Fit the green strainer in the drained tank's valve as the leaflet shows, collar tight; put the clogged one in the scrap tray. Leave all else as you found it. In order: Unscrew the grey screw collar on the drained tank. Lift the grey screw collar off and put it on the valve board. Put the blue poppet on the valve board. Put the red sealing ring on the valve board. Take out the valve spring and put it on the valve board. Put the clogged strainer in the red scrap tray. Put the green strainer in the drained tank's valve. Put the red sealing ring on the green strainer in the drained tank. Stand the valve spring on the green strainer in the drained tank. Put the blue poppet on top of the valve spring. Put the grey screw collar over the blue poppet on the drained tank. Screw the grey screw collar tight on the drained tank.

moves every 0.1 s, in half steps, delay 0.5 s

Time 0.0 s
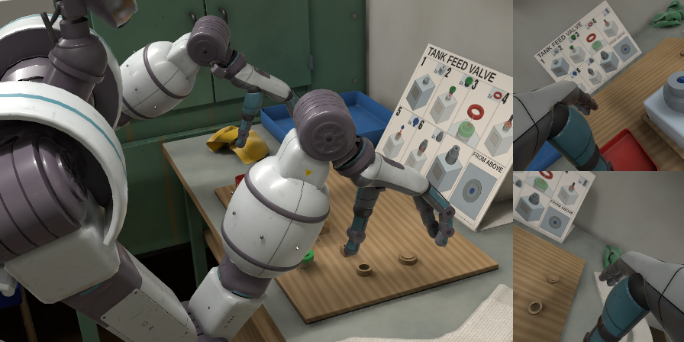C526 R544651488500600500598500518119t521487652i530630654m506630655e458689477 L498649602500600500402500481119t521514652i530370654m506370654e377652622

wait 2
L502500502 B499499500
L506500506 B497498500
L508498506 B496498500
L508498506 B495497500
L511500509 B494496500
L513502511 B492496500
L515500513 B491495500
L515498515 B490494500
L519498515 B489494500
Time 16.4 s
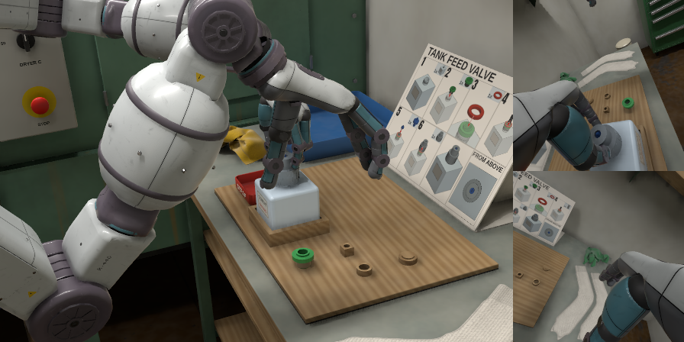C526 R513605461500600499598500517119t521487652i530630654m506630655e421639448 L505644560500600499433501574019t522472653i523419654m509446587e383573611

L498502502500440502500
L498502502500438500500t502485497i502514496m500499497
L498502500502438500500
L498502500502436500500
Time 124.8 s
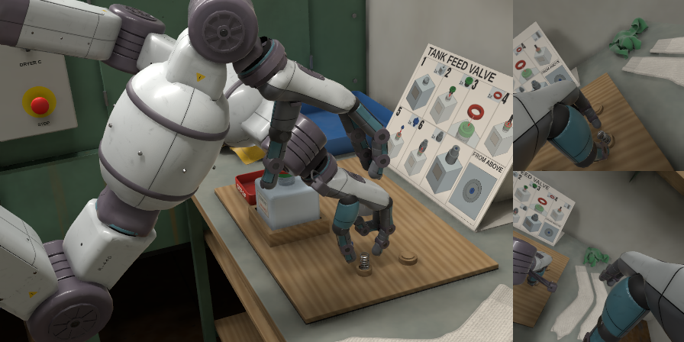C526 R513605461500600499598500517119t521487652i530630654m506630655e421640448 L536671514500600500406500466016t521468653i523417655m509445593e431586585

Lt500494500i500504500
Lt500495500i501505500
Lt500495500i501506500
Lt500495500
Lt500495500i501506500
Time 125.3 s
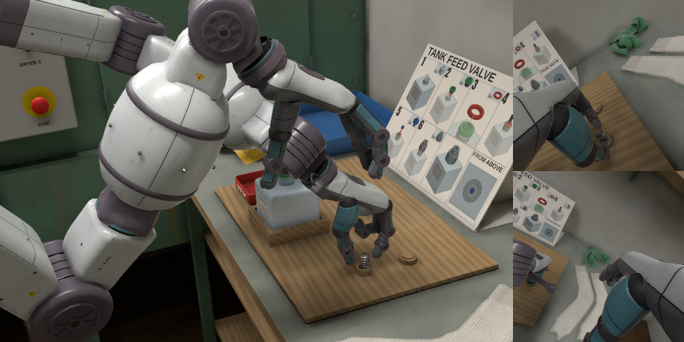C526 R513605461500600499598500517119t521487652i530630654m506630655e421640448 L536671514500600500406500466016t521467653i523417655m509445593e431587585

Lt500499499i500503499
Lt501495498i501506498m500500498
Lt501491497i501508497m500501496
Lt501490497i501509497
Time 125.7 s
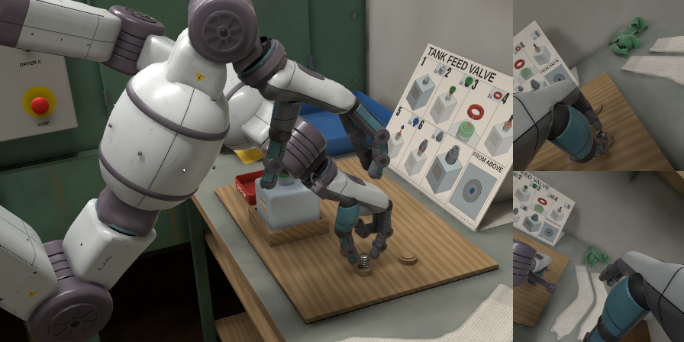C526 R513605461500600499598500517119t521487652i530630654m506630655e421640448 L536671514500600500406500466006t522460654i524422655m509445593e431587585

Lm500500496
Lm500500496
Lm500500496
Lm500500496
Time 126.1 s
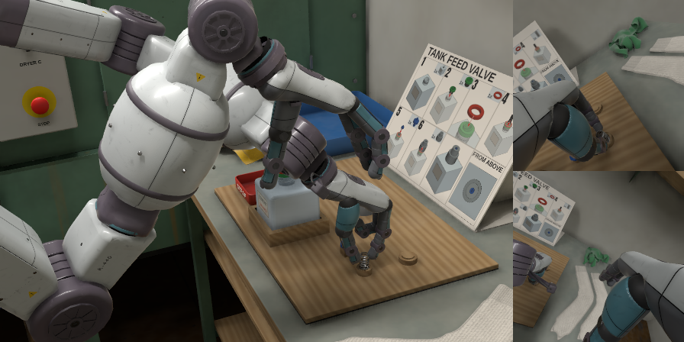C526 R513605461500600499598500517119t521487652i530630654m506630655e421640448 L536671514500600500406500466003t521459653i524426655m509445593e431587585

L500496500
L500480500m500500496
L500460500
L498440502502500502500m500500496
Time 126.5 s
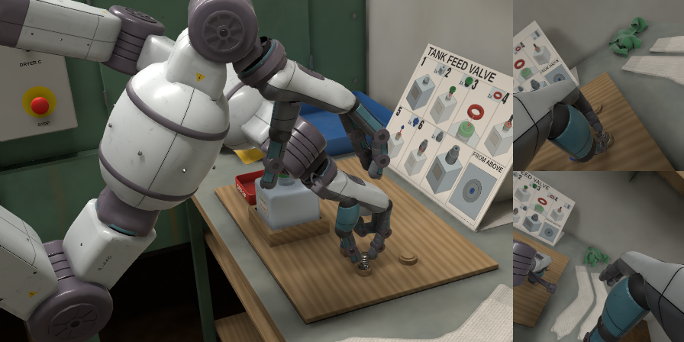C526 R513605461500600499598500517119t521487652i530630654m506630655e421640448 L536671514500600500406500466002t521458653i524426655m509446587e431587585

L494426508504500502500e503460516
L487412521506502502500m500499498e493448526
L478406535506502504500e482446533
L463416550506500506500e466450540
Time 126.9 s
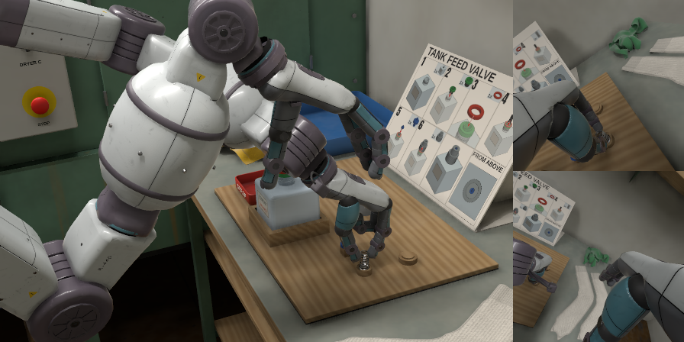C526 R513605461500600499598500517119t521487652i530630654m506630655e421640448 L536670514500600500406500466002t521458653i524426655m509446583e431586585

L453428565508500504500e452454547
L446446577508500504500e439458549
L442464583508500506500e430462548
L443476585508500506500e424466544
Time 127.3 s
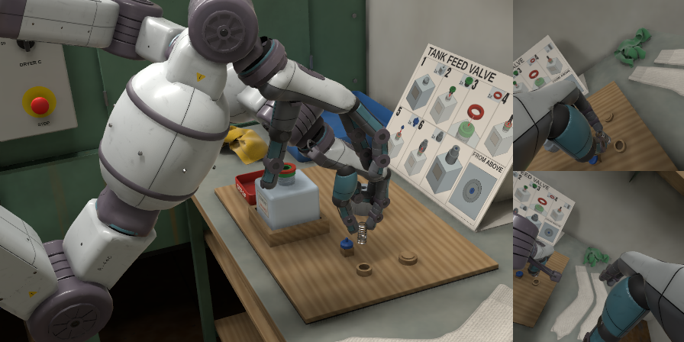C526 R514605461500600499598500517119t521487652i530630654m506630655e421639448 L535654516500600502406501467002t521458653i524426655m509445579e430579589

L443488585506500504500e422470540
L446496577506500504500e426474534
L452500567e433478528
L461498558504500502500
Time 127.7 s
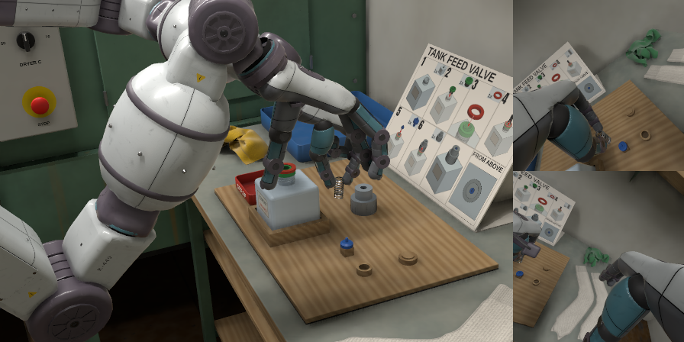C526 R513606461500600499598500517119t521487652i530630654m506630655e421640448 L526639529498600508406501467002t521458653i524426655m509445579e420569599

L467504548
L476500535502500502500
L483502525502500502500
L493502512
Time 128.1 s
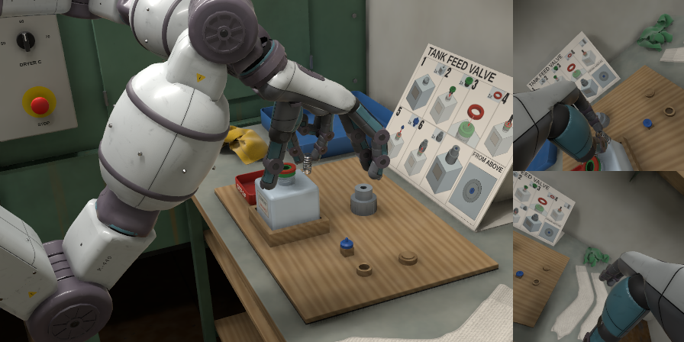C526 R513605461500600499598500517119t521487652i530630654m506630655e421640448 L513635547496599513406501467002t521458653i524426655m509445579e404562608

hold
hold
L500500500
L498502500
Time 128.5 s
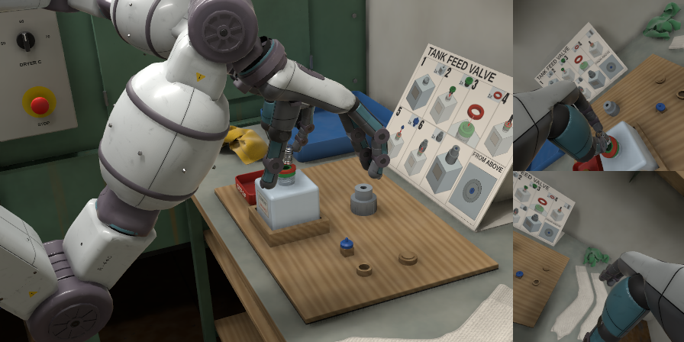C526 R513605461500600499598500517119t521487652i530630654m506630655e421640449 L506635558495599515406500467002t521458653i524426655m509445579e393559612

L498506500502500498500
L498512500504500498500
L498514500
L500514500
L500512500t502491498m500499500
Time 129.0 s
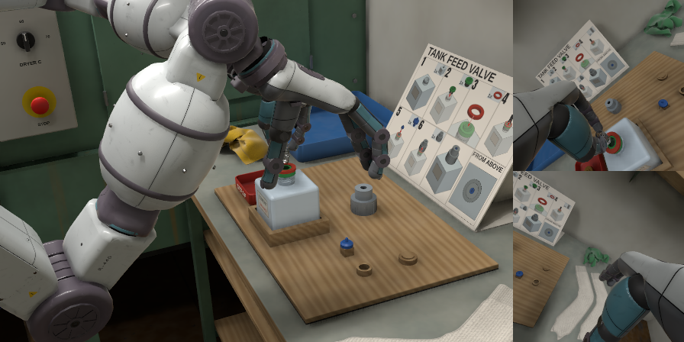C526 R513605461500600499598500517119t521487652i530630654m506630655e421640448 L505635560495599516406500467002t521458653i524426655m509445579e391559612

L500510500498500498500
L498508504492500496500
L495508510484500493500
L495512512478500493500
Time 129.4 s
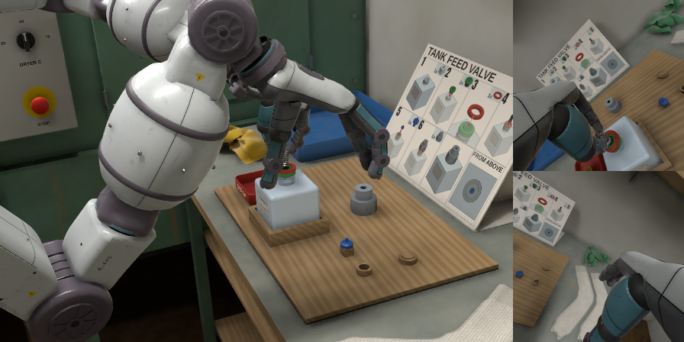C526 R513605461500600499598500517119t521487652i530630654m506630655e421640448 L504638560496598517406502467002t521458653i524426655m509445579e391560612

L495516512478500493500
L499516510
L498518504
L500514500
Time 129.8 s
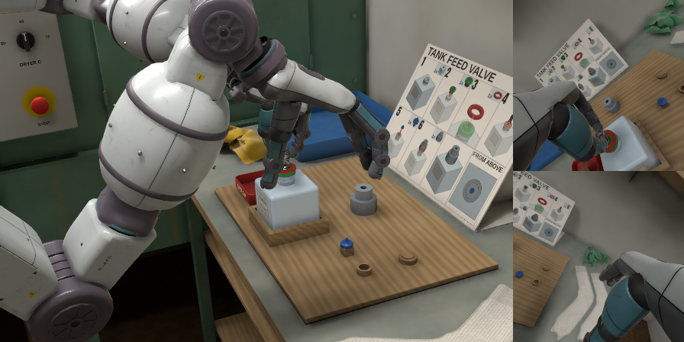C526 R513605461500600499598500517119t521487652i530630654m506630655e421640448 L505639560497599515406502467002t521458653i524426655m509444579e390560612

L500510500t499497499
Lt499501500i500499501m500501502
L500508498498500500500m500501503
L500508498t500501500m500501504
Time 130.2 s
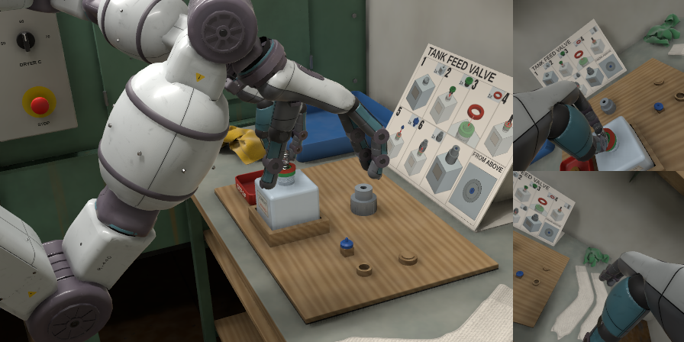C526 R513605461500600499598500517119t521487652i530630654m506630655e421640449 L504642561501600502406502467000t522456653i524427654m509444579e383559613

Lt501499500i500502500
Lt501499500
L500502500i500501500m500500499
Lt500501500i500499500m500500498
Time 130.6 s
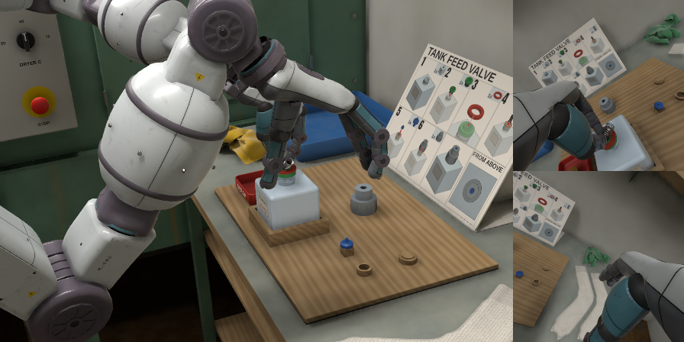C526 R513605461500600499598500517119t521487652i530630654m506630655e421640448 L504643562502600502406502467000t522452652i525432653m509444579e383559613

L500502500
Lt500501500i500498500
Lt500502500i500498500
L498500500t500504500i500496500
Lt500510501i499491500m500500503
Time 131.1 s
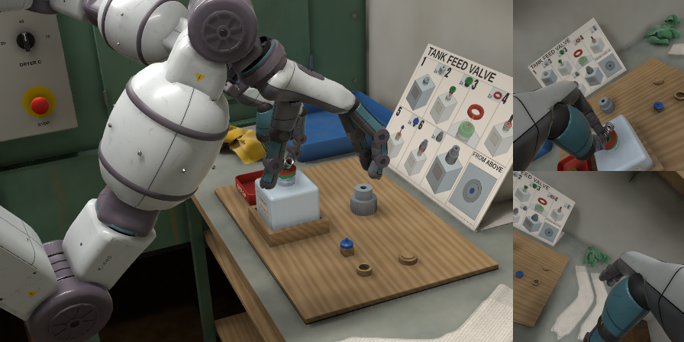C526 R513605461500600499598500517119t521487652i530630654m506630655e421640448 L504644562502600501406502467000t522453652i525431654m509445583e383559613

L500498502t500513501i498488500m500501506
L500496502t500511501i498489501m500500505
hold
Lt500503500m500500503
